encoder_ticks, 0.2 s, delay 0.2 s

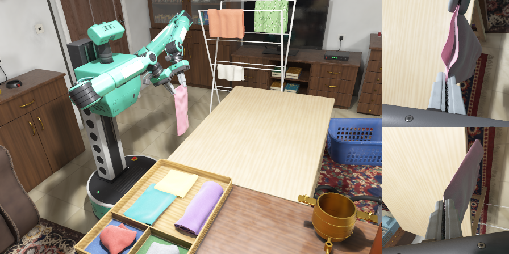R joints 116 38 -89 119 -87 75 -9, 521 -58 1054, 43 27 -86, -90 -1 -44, 2. L joints 137 35 -115 120 103 -50 -12, 522 49 1049, 42 -35 -83, -89 -1 -45, 2. Torso joints 491. Base. Camera 1298 -1245 1668, -43 75 -51, 88 47 -7
3369,2475,1038,3405,1053,2904,1947,2,3610,2448,741,3417,3218,1474,1916,2,491,0,0,2048

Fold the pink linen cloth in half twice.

3374,2474,1043,3403,1064,2910,1947,3,3611,2449,747,3414,3231,1468,1909,2,491,0,0,2048
